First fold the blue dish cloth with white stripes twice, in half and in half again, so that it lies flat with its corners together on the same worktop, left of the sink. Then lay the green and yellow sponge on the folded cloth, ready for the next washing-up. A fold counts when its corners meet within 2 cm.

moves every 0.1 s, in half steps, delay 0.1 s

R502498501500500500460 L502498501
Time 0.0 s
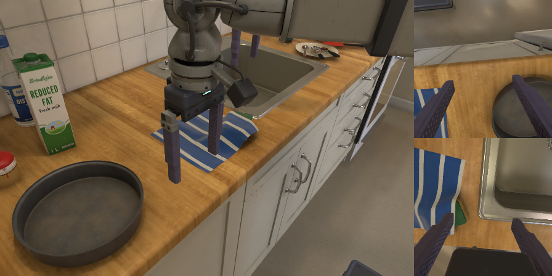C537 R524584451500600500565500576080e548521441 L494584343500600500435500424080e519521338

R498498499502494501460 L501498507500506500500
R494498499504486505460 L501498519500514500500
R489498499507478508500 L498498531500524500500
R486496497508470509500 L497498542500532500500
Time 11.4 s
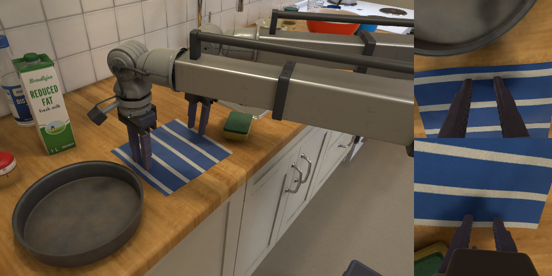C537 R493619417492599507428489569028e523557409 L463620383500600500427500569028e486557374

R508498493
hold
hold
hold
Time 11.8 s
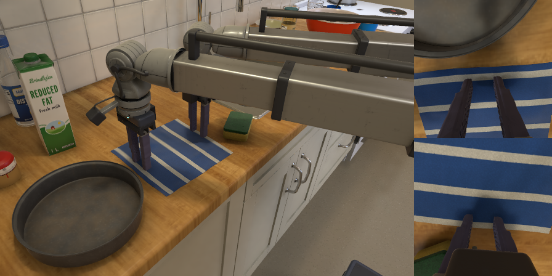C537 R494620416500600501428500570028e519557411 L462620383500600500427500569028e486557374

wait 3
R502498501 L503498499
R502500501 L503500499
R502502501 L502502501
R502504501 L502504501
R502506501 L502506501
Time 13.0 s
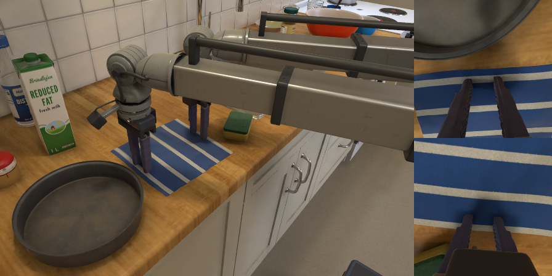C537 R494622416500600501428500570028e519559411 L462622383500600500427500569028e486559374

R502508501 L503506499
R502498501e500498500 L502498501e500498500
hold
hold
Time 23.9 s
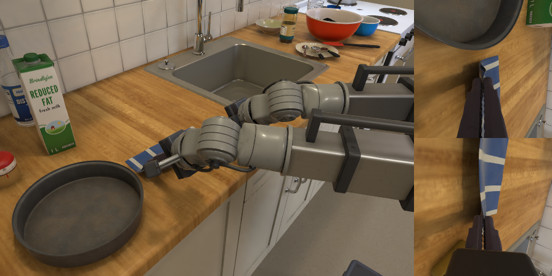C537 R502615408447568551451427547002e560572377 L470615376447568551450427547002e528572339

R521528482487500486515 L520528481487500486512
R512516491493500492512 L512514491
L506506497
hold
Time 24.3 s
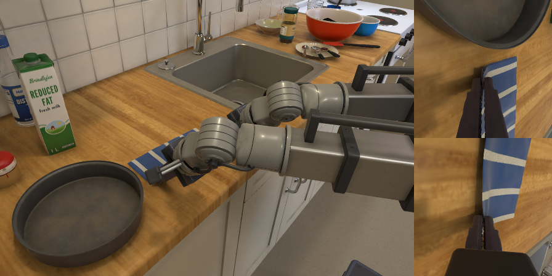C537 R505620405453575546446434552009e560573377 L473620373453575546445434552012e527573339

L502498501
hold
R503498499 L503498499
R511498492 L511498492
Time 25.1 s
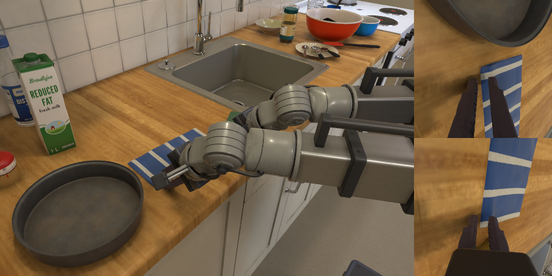C537 R510620401453576546446434552014e564572374 L478620369453575546445434552014e532572336

R507498495 L507498495
hold
hold
hold
hold
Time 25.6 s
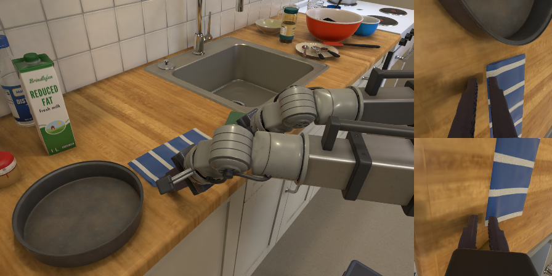C537 R510620400453575546446434552014e565572373 L478620368453575546445434552014e532572335

hold
R503498504
hold
R502498501
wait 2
R502494501 L500494500
R502480501e500482500 L500480500e500482500
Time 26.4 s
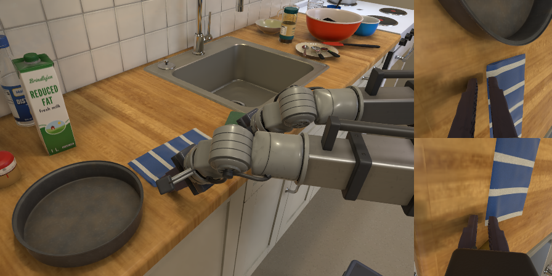C537 R511620400453575546446434552014e565572373 L478620368453575546445434552014e532572335

R502462501e500466500 L502462501e502466501
R502446501e503454499 L502446501e504454500
R502440501e504452497 L502440501e505452498
R502440501e504452497 L502442501498500499500e505452498
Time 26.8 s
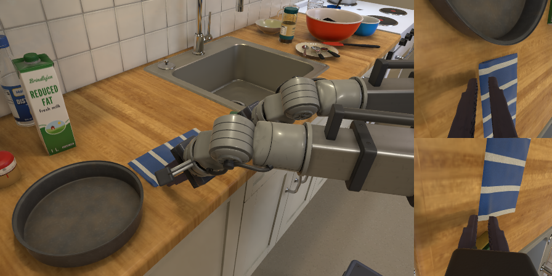C537 R511612400453575546446434552014e565564373 L478612368453575546445434551014e533564335

R502448501e500452500 L502448501e502452501
R501462503e495458504 L502462501e498458503
R501480503
hold
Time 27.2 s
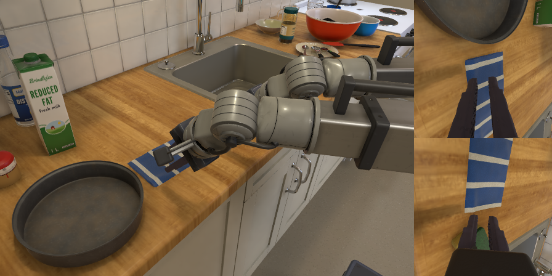C537 R511604400453575546446434552014e565557373 L478604368453575546445434552014e532557335

hold
hold
L502496501
R502498501500500500522
R497502501495506502500 L506498497
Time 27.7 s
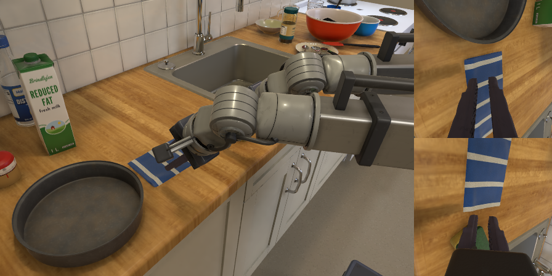C537 R511604400453575546446434552014e565557373 L478604368453576546445434552014e532557335

R491508500487512502500 L514500492498500499500
R485514498480520503500 L521502484
R480518498475524504500 L526504478497500498500
R478518499473528503500 L531506474496500495500
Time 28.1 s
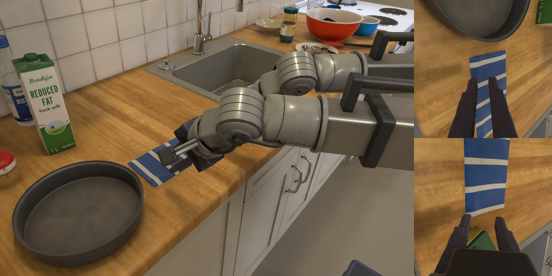C537 R508606400456579543452439563036e562557374 L481604365454576545445435552014e534557334

R479518500473530503500 L533506475496500495500
R479518497473532503500 L532508477494500494500
R480518495474532501500 L530510476494500494500
R479516497476532502500 L530512476492500493500
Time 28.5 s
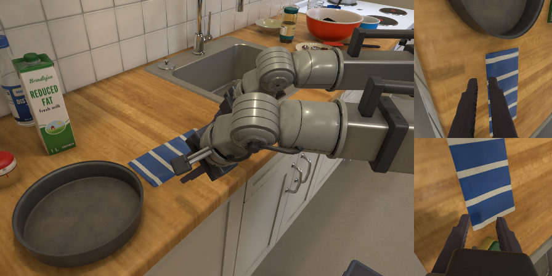C537 R503611399464586535471454584036e551556378 L488607360457580542442440555014e540556330

R480516498477532501500 L530512476492500493500
R480514498477532501500 L530514476492500491500
R479514497478532499500 L531514474490500490500
R479514497478534499500 L531516474488500489500
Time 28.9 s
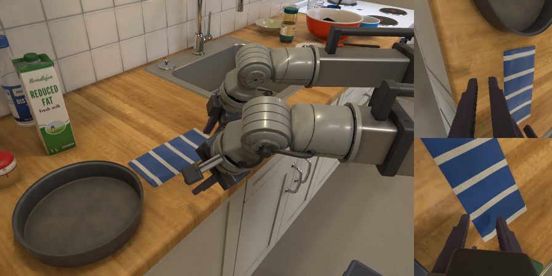C537 R499613398470591529489466593036e544556380 L493609355461584538439446558014e542556329

R479512497478534499500 L532518477488500489500
R479512497479534497500 L529518477486500485500
R478510499480534495500 L528520479484500484500
R478508499480536495500 L525518480482500483500
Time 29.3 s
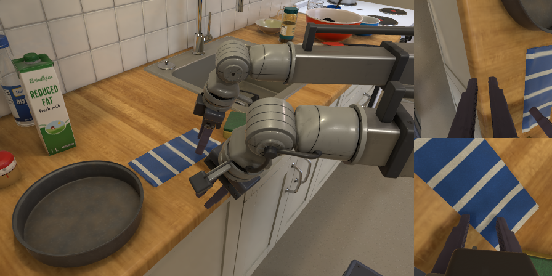C537 R494616397479596520514482597036e532556384 L499614349470591529434458563014e543556329

R478508499480536495500 L524518482482500483500
R479506497482536495500 L520514486482500483500
R477506496483536493500 L518512489482500483500
R479504497483536493500 L515510490484500484500
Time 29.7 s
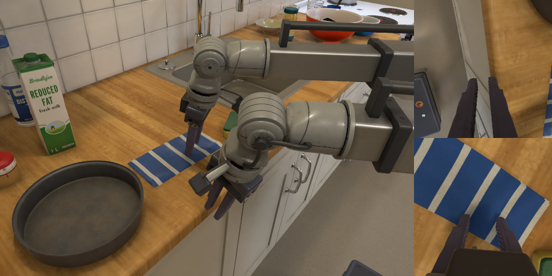C537 R489618397487598512538493592036e522556388 L503617346481597518430474567014e540556332

R479504500484536491500 L514508492482500483500
R479502500484536491500 L511506492482500483500
R478500499487536490500 L510504494482500483500
R483500497489532491500 L507502495486500485500
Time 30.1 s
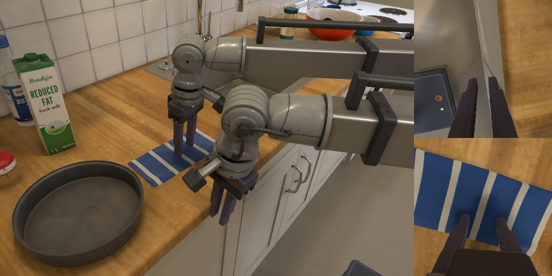C537 R485619396496600504560499580036e512556392 L506619344493600506428491569014e535556336

R488498498491526492500 L506500497489498487500
R494498499493516496500 L505498498493498492500
hold
hold
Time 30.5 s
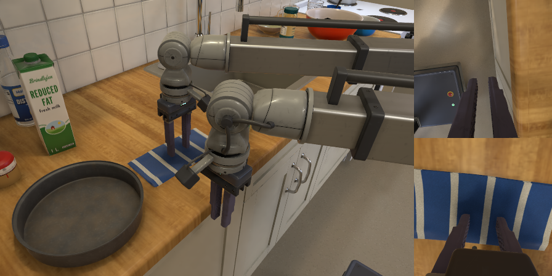C537 R483619396500600500570500571036e508556394 L506619344500600500427499568014e531556339

hold
hold
R497498501500502500500
R493498501
R493498501500502500500
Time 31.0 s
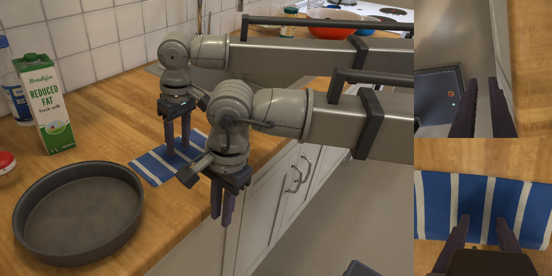C537 R482619396500600500571500571036e507556394 L506619344500600501427499568014e531556339

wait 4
L502498501
R502500501 L502500501
R502502501 L502502501
R502504501 L502504501
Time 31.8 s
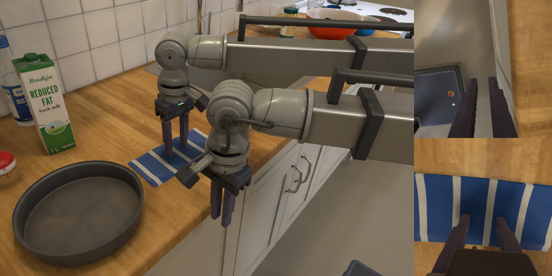C537 R481619396500600500571500571036e507557394 L506619344499600501427499568014e531557339

R502506501 L502506501
R503506502 L502506501
R503508502 L502508501
R502508501 L502508501
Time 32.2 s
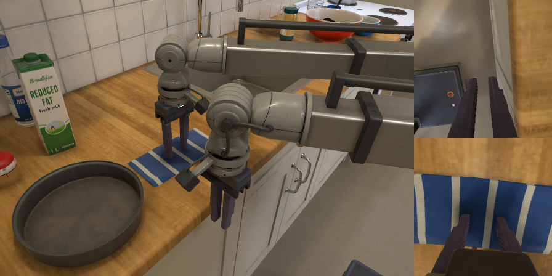C537 R481621396500600500571500571036e507558394 L506621344499600501427499568014e531558339

R502508501 L502508501
R502506501 L502506501
R502506501 L502506501
R502498501e500498500 L502498501e500498500
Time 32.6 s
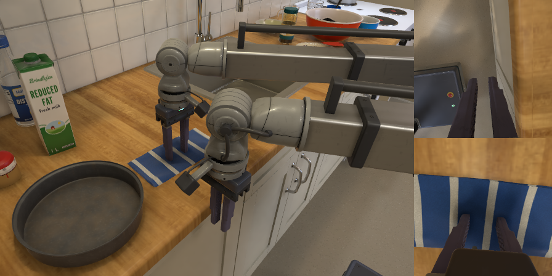C537 R481623396500600500571500571036e507560394 L506623344499600501427499568014e531560339

L499496502
R496498503
hold
R499498502
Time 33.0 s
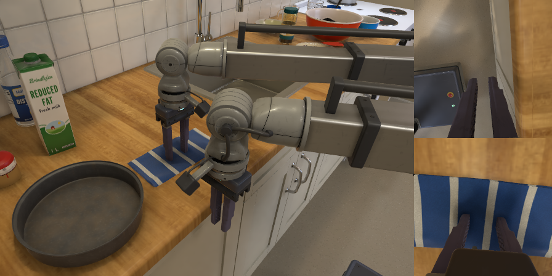C537 R481623396500600500571500571036e506560395 L506623344499600501427499568014e531560339

R501498503500500500490
R499498502500500500490
R499498502500500500490
hold
R502498501502500501494
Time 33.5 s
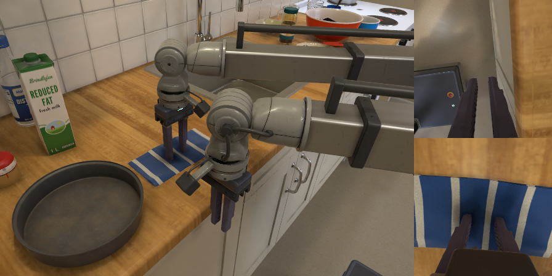C537 R481623396500600500571500571027e506560395 L506623344499600501427499568014e531560339

hold
hold
hold
R501498503498500499494
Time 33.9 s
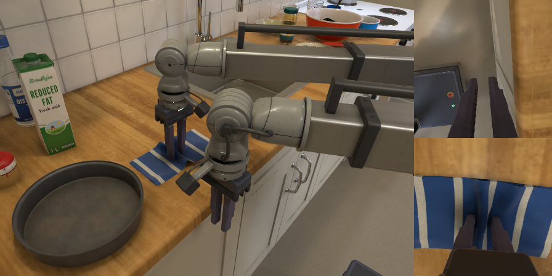C537 R481623396500600501571500571022e506560394 L506623344499600501427499568014e531560339

R500498504498500499490
R500498504500500500500
R498498503502500501494
R498498503
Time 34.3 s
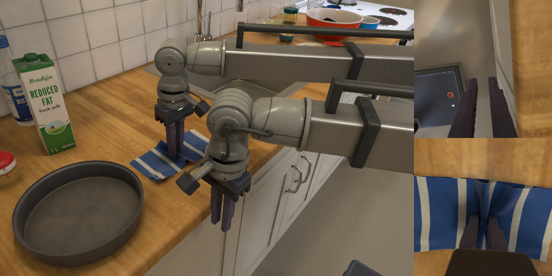C537 R481623396500600500571500571012e506560395 L506623344499600501427499568014e531560339

R498498503
hold
R501498503
R502498501
hold
R503498499
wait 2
R503498499493500505500
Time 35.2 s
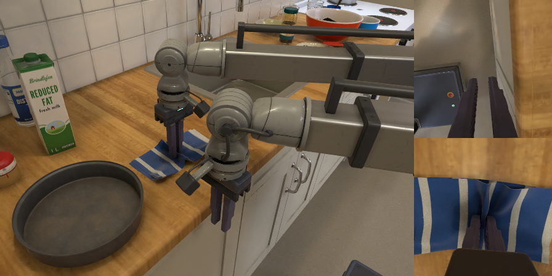C537 R481623396499600501571500571008e506560394 L506623344499600501427499568014e531560339

R503496499486500513500
R501492498479500520500
R499488497476500526500
R497482496474500526500
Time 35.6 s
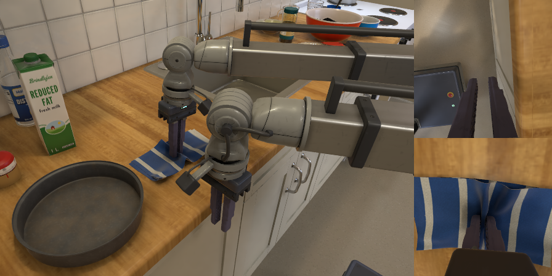C537 R481622396492599493570511570007e511560398 L506623344499600501427499568014e531560339

R497476496474500526500
R495472493474500526500
R493468492474500526500
R496476495483500518500
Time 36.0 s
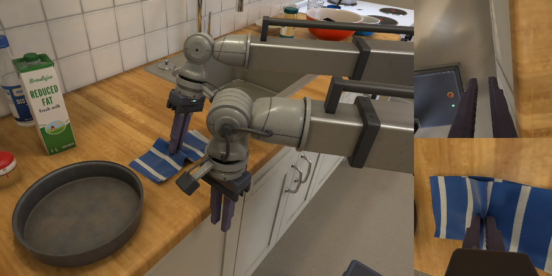C537 R480618395473592473566538565006e523560409 L506623344500600501427499568014e531560339

hold
hold
hold
R497482498490500510500
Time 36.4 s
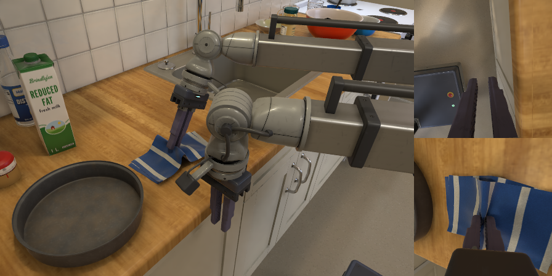C537 R479616394468589469563545563006e524560410 L506623344499600501427499568014e531560339

R492466493479500520500
R490454490474500526500
R487450486474500526500 L502498501
R487444483474500526500
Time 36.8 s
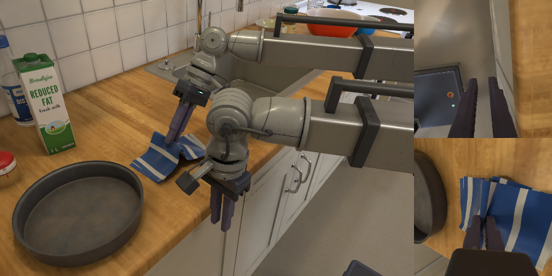C537 R477611393459581459558558557006e528560414 L506623344499600501427499568014e531560339

R485442482474500526500
R483436481473498528500
R482434483473500528500
R482432483474500526495
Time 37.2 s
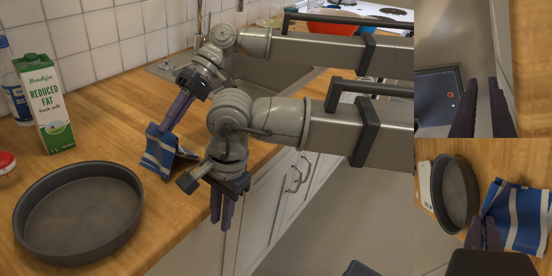C537 R474598389444561444543579543003e533560418 L506623344499600501427499568014e531560339

R484434484476500526500
R486442485481500521500
R490454490484500516500
R494470494491500508500
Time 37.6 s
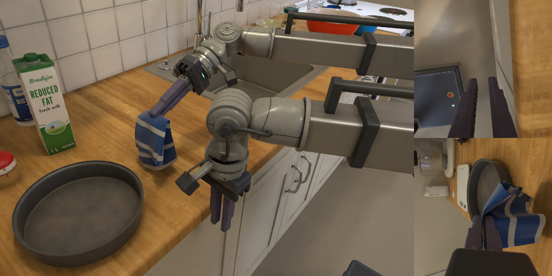C537 R470588386436544437531590532003e535560419 L506623344499600501427499568014e531560339

hold
hold
R503498499500500500500
hold
